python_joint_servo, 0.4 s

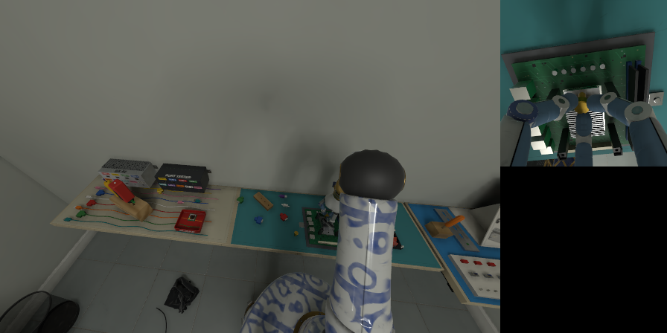R joints -24 38 -26 107 25 41 92, 511 24 56, 0 0 -100, -33 -94 0, 12, tips 0 -16 146, 11 7 145, -12 7 145. Torso joints 579. Base. Head 25 45. Camera 14 185 754, 64 30 -71, 42 -91 0
arm.servo_j([-0.411, 0.667, -0.460, 1.867, 0.438, 0.709, 1.606])
arm.gripper.move(0.012)
arm.move_thumb(0.000, -0.016, 0.146)
arm.move_index(0.011, 0.007, 0.145)
arm.move_middle(-0.012, 0.007, 0.145)
torso.move(0.579)
base.move(0.000, 0.000, 0.000)
head.move(0.438, 0.787)

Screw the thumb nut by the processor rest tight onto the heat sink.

arm.servo_j([-0.562, 0.728, -0.659, 1.870, 0.633, 0.771, 2.316])
arm.gripper.move(0.000)
arm.move_thumb(0.000, -0.004, 0.140)
arm.move_index(0.004, 0.001, 0.141)
arm.move_middle(-0.007, -0.004, 0.140)
base.move(0.000, 0.000, 0.001)
